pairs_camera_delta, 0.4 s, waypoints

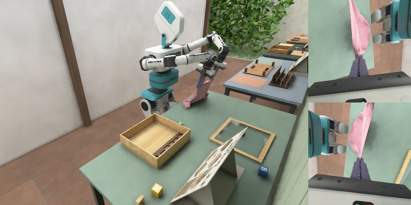R 348 -126 1397, -19 75 63, 73 54 -42, 3. L 494 -211 1543, -18 75 63, -73 -53 43, 3. Base. Camera 801, -3 -88 -48

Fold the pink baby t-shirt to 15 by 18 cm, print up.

R: position x=+22 y=+40 z=-17 rotation rx=-2.9 ry=+1.5 rz=-2.5 grip=+3 | L: position x=+22 y=+41 z=-18 rotation rx=-2.5 ry=+1.5 rz=-2.6 grip=-2 | base forward=+0 left=+0 turn_left=+0.0
